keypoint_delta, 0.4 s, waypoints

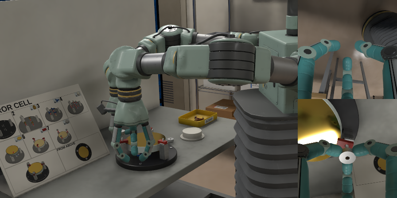R -131 538 1453, 0 100 0, -100 0 -4, 20, tips 0 -18 132, 16 9 132, -15 9 132. L -64 437 1029, 0 100 0, -2 0 100, 29, tips 0 23 146, 20 -11 147, -19 -11 147. Base. Camera 647, -2 27 96, 100 6 0

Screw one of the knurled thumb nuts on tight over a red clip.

R500509501486500497515500503t500505498i491496494m508496495 L500500500500500504500500495t500500500i500500500m500500500 B500500500
